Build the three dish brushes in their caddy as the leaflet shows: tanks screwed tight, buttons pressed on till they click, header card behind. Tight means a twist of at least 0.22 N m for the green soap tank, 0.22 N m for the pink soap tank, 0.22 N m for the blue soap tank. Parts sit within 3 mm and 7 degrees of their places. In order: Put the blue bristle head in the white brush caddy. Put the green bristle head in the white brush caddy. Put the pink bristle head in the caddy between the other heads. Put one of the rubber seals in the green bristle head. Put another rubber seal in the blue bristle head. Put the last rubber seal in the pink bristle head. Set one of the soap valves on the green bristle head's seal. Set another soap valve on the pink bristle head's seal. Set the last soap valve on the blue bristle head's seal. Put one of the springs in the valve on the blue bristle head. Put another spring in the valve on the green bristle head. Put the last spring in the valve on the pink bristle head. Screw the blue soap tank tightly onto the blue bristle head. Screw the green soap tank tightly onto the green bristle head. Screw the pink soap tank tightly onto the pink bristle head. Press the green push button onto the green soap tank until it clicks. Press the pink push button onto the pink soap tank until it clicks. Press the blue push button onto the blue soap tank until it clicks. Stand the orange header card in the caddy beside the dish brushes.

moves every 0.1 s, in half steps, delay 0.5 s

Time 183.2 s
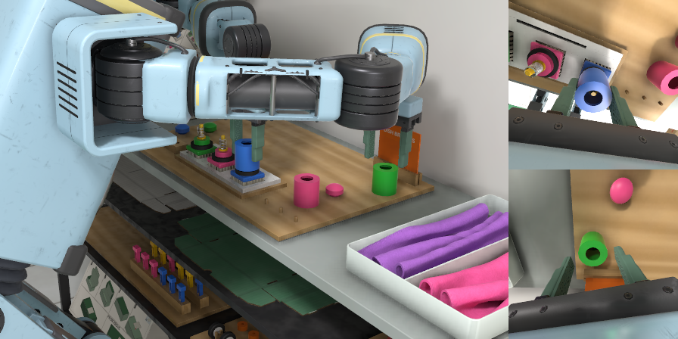C522 R564633586501600501424500565063e541578512 L498633591500600501550501413047e459574658

L500504500500604500500
L500504500500566500500
L500504500500526500500
hold
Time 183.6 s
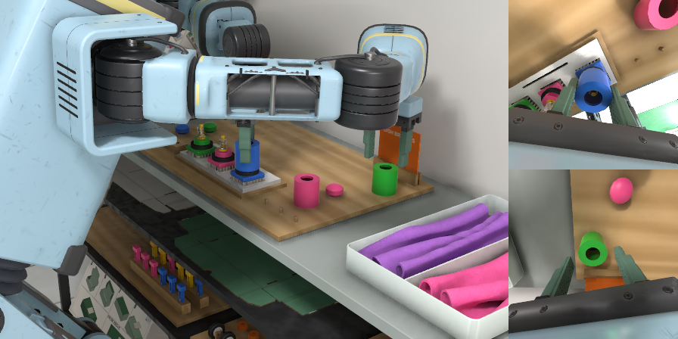C522 R564633586501600501424500565063e541578512 L498633591500600501469501405047e459574658

hold
L500500500500500500500
hold
hold
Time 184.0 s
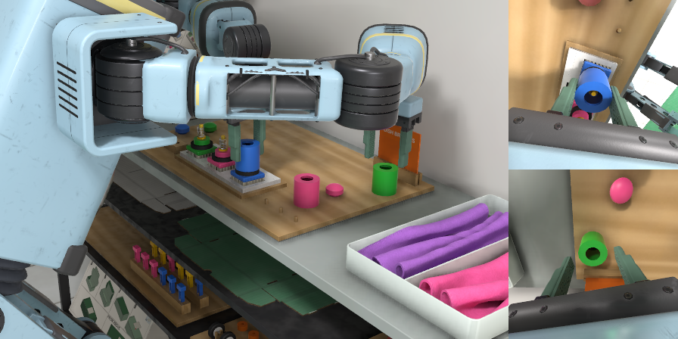C522 R565633586501600501424500565063e541578512 L498633591500600501421501439047e459574658

hold
L500502500498460499514
L500504500498414499509
L500502500500398500500e500498500
L500500500500396500500
L500500500500396500500
L500500500500394500500e500498500
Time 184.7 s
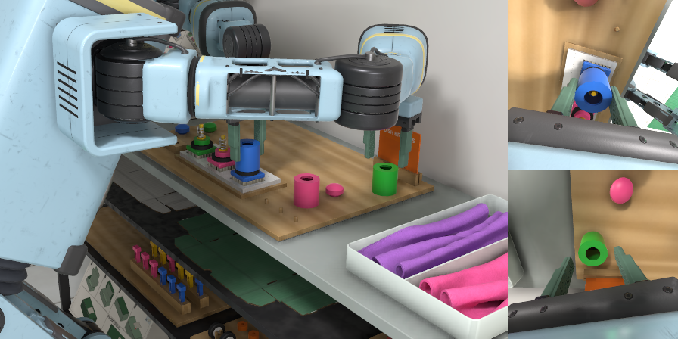C522 R565633586501600501424500565063e541578512 L498633591500600501423501436047e459574658

L500500500500396500500
L500500500498396499500e499496502
L500500500498394499500
L500500500499396502500
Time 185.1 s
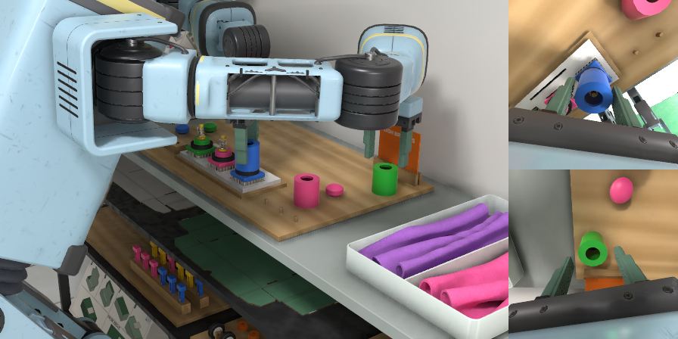C522 R565633586501600501424500565063e541578512 L498634591501600501489501401056e459575658

L500500500499396502500e501498498
L500500500500394500500
L500500500500394500500
L500500500500396500500e500498500
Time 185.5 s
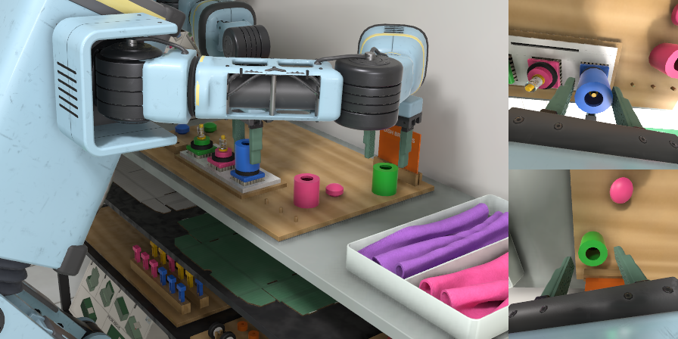C522 R565633586501600501424500565063e541578512 L498633591501600500564500423056e459574658

L500500500500396500500
L500500500500410500487
L500500500500482500500e499498502
L500502500500562500500
